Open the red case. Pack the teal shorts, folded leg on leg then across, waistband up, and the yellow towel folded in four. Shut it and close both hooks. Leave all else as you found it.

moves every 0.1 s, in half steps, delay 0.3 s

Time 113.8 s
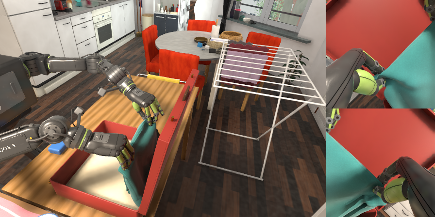C535 R476622350539592501592461502000t519539624i521556627m508552626r487547622l473549610e364598321 L489621399533592478424539552001t513458622i523445627m504439625r487450622l472413610e416602486

R458522512499500509500 L458522512504502507500
R459524511501500508500 L459526511504502507500
R461528511501500508500 L461528511504500507500
R461528511501500508500 L462526512504500507500
R461528511499500509500 L462528512505500509500
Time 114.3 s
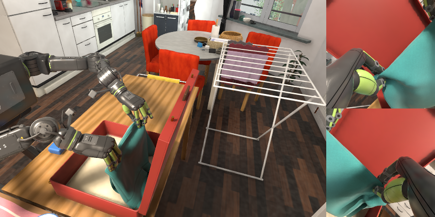C535 R464629353532595501595468502000t519539624i521556627m508552626r487547622l473549610e359598315 L477628402527595482422532554001t513458622i523445627m504439625r487450622l472413610e415603493

R464528512499500511500e492498494 L461528511505500509500
R464528512500500513500 L463528510507500508500
R465526509499500511500 L463528510508500510500e498502507
R472520509499498509500 L471520507505500509500
R478516505501500508500 L479516507504500507500
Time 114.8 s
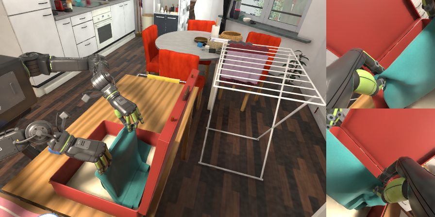C535 R454638356524597501597476502000t519539624i521556626m508552626r487547622l473549610e355600312 L467636405520597486420524555001t513458622i523445627m504439625r487450622l472413610e414607498

R486510502 Li496528487
L495500504r500501500
hold
hold
hold
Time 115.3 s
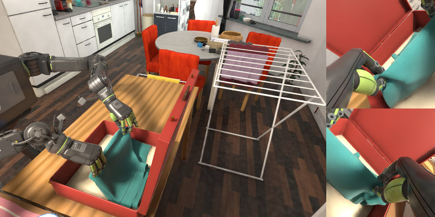C535 R448643358518598501598482502000t519539624i521555626m508552626r487547622l473549610e354600311 L461641406514598490419518556001t513458622i522445627m504439625r487450622l472413610e414607499

hold
Lt507469483
R496498501 L498498501
R492504502499500503500 L492504502503500501500
R485512505498500507500 L485512505504500505500
R477522507499500509500 L477522507504500507500
R472530509499500511500 L472530509507500508500
R469532508500500513500 L467532509508500510500
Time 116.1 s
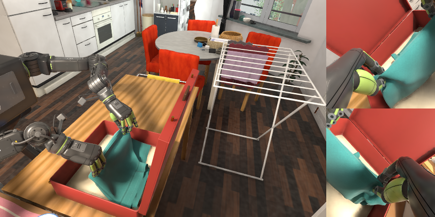C535 R448643358517599501599483502000t519539624i521556626m508552626r487547622l473549610e353601311 L461642407514599491419517556001t513458622i522445627m504439625r487451622l472413610e414607499

R467532509500500513500 L467532509508500510500
R467534509500500513500 L467534509508500510500
R470534510500500513500 L470534510508500512500
R472534509501500515500 L472534509508500512500
R471534507499500515500 L472534509508500510500
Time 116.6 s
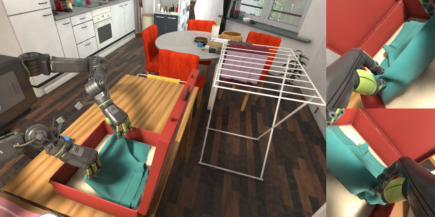C535 R440651360507600500600493502000t519539624i521555626m508551626r487547622l473549610e353603310 L453650409506600496418507557001t513458622i522445627m504439625r487451622l472413610e413610499

R471534507498500513500 L470534510508500510500e500504500
R470534510500500513500 L470534510508500510500
R470534510500500513500 L472534509508500510500
R471534507499500511500 L471534507508500510500
R477528506499500509500 L477528507504500507500
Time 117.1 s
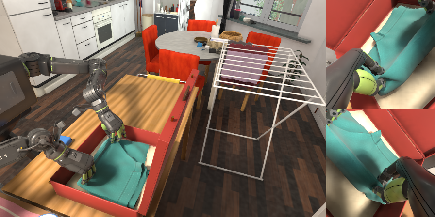C535 R432661362495600500600505502000t519539624i521555626m508551626r487547622l473549610e353606311 L445660411496600503418495557001t513458622i522445627m504439625r487451622l472413610e413613499

R484520503e500502500 L483520506
R491510503 L491510505501500502500
hold
Li497528487
hold
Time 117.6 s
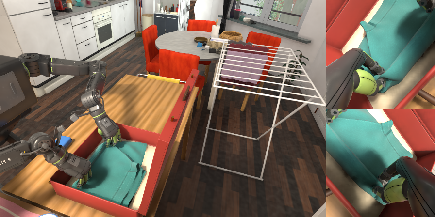C535 R426670364486599500599514502000t519539624i521555626m508551626r487547622l473549610e353608311 L439668413489599508418487556001t513458622i522445627m504439625r487451622l472413610e413616499

Rt501537480i498477489 L499500503r500499500
Rt500525488i499485493m496495496r499507501l498506501 Lt505480490i498516493m500504497r500495500l501500500
R496496501t497500498i500505499m496511499r499516501l497519501 L497498503t503504500i499497499m500493500r498482501l501506500
R494492502t496482501i499517500m498518500r499525500l498525500 L495492504t502521502i499482498m500486500r499474502l501508500
R494486500t496477501i500517499m499521500r500517499l501518499 L495486504t503525503i500480499m500487501r500484500l501508499
R496474501t497480501i500515499m499515500r502509499l502509499 L496472501t501522502i500483499m500490501r501494499l500503499
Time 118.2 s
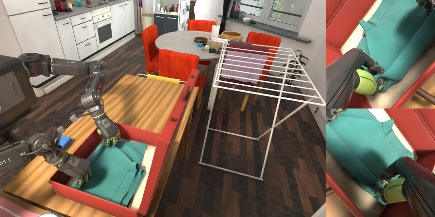C535 R425670364486599500599514502000t519539624i521556626m506553626r487551622l472553610e353608311 L438668413489599508419486556002t513458622i521444627m504438625r487448622l472413610e413616499

R498458501t499493499i500506499m499506499r501506500l502505499 L497458499t500508500i500494500m500497500r501496499l500501499
R500440500501498496500t500499500i500502500 L499440498499500496500t500500499
R500424500499498492500r500503500 L499424498496500493500t500497500i500501500m500501500
R498412501501500489500 L500410500492500490500m500501500e501458510
R494408502500500487500t500501500 L497406503492500490500
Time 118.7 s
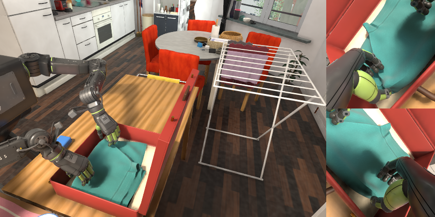C535 R425664364487599500599513502043t515518624i521576625m504575625r487574622l472576609e352606310 L438662413489599508418486556045t515484625i521424625m504424625r487426622l472422609e413614500

R489410504500500487500e485462492 L491410505492500490500
R482418504500500487500e480464490 L485418505492500490500
R482438504499500492500 L485436505496500493500
R486458502 L487458504
R494478502 L492478502
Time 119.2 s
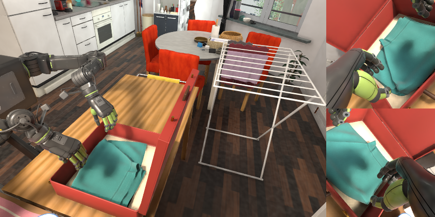C535 R424640364498600500600502503042t515518624i521576625m504575625r487576622l473578609e349597308 L437639413498600501418498557041t515481625i521425625m504425625r487424622l472422609e413604502

hold
R499498503
hold
hold
hold
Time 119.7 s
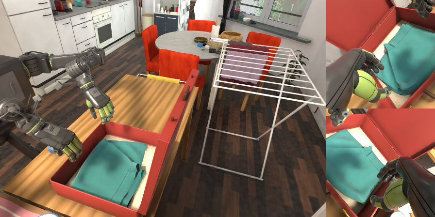C535 R422633365500600500600500503042t515518624i521576625m504575625r487576622l473578609e347593307 L435631414500600500418500557041t515481625i521425625m504425625r487424622l472422609e413599503

B500503502
L498498501 B501510506
B502521512
B502532518
B502543524
B503551529
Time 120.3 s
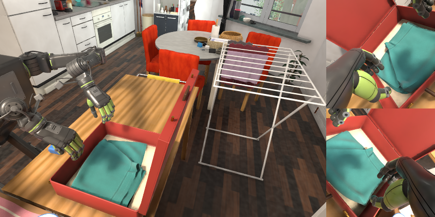C535 R423633368500600501600500504042t515518624i521576625m504575625r487576622l473578609e348593309 L436631417500600501417500556041t515481625i521425625m504425625r487424622l472422609e413599505

B504557533
B503561536
B503564537
B503564537
B503562536
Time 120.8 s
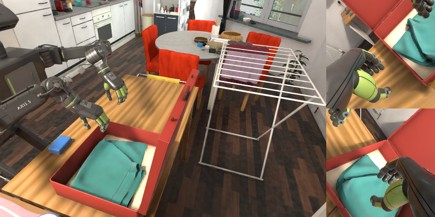C535 R438633405500600500599500514042t515518624i521576625m504575625r487576622l473578609e367593335 L445631455500600500412500547041t515481625i521425625m504425625r487424622l472422609e413599537

B503559534
B503553531
B503546527
B502537522
B502527515
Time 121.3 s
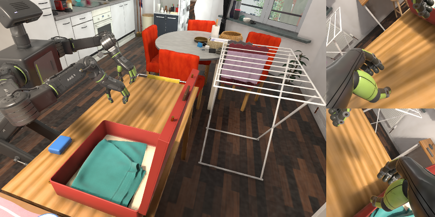C535 R450633454500600500596500527042t515518624i521576625m504575625r488576622l473578609e389593376 L450631505500600500406500535041t515481625i521425625m504425625r487424622l472422609e407599582

B501515509
B501506504
B504507505
B510516510
B516527517
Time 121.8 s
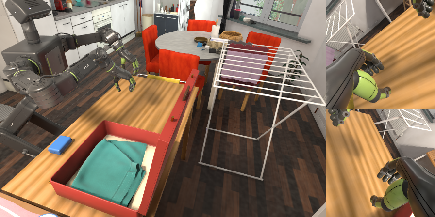C535 R453633477500600500594500533042t515518624i521576625m504575625r488576622l473578609e398593398 L451631528500600500404500529041t515481625i521425625m504425625r487424622l472422609e402599605

B522537523
B526545528
B529552532
B530556534
B531557536
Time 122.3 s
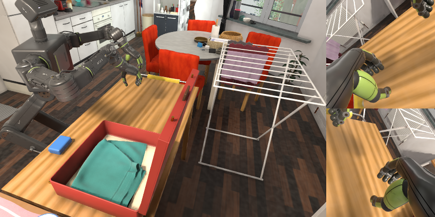C535 R461633497500600500592500539042t515518624i521576625m504575625r488576622l473578609e410593413 L456631548500600500403500523041t515481625i521425625m504425625r487424622l472422609e402599620

B532557536
B532556535
B530554533
B526548530
B523541526
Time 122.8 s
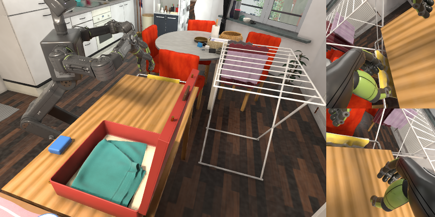C535 R476633545500600500586500550042t515518624i521576625m504575625r488576622l473578609e435593454 L464631595500600500401500510041t515481625i521425625m504425625r487424622l472422609e402599658

B519533521
B513523515
B507513508
hold
hold
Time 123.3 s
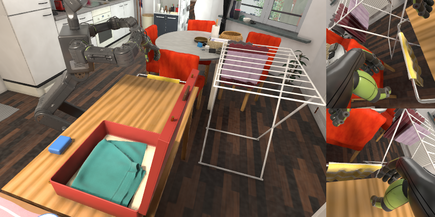C535 R483633582500600500581500558042t515518624i521576625m504575625r488576622l473578609e452593491 L466631630500600500400500501041t515481625i521425625m504425625r487424622l472422609e398599690

hold
hold
R499500504
hold
hold
